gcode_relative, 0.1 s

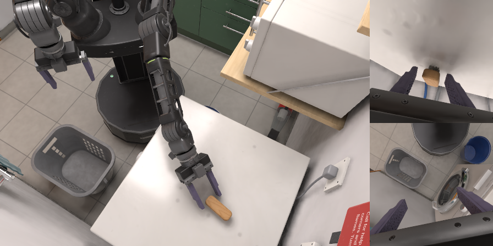R 434 -199 1067, 0 0 -100, 0 100 0, 110. L 880 140 880, 78 24 -58, -36 93 -10, 62. Camera 1028 4 1810, -42 13 -90, 27 96 1

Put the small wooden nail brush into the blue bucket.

T1 G91 G1 X-0.1 Y0.4 Z0.1
T2 G91 G1 X2.7 Y1.2 Z-1.8
